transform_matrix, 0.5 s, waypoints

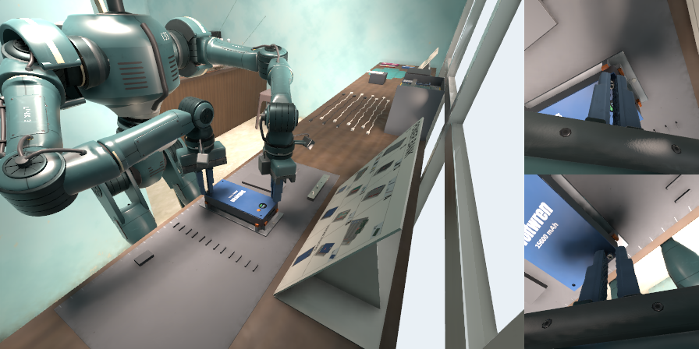R 348 -77 63, 0 0 -100, -50 -86 0, 11. L 521 -4 64, 0 -1 -100, 74 -67 1, 5. Base. Camera 754 -465 462, -43 72 -54, 85 52 2
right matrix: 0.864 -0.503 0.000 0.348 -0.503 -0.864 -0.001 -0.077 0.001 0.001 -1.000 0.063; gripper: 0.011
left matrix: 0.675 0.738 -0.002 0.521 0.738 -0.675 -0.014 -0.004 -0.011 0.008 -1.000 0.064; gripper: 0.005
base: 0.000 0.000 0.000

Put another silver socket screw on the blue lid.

right matrix: 0.787 0.617 0.002 0.348 0.617 -0.787 0.000 -0.077 0.002 0.001 -1.000 0.063
left matrix: 0.939 -0.343 -0.012 0.527 -0.343 -0.939 0.001 -0.004 -0.012 0.003 -1.000 0.061; gripper: 0.000
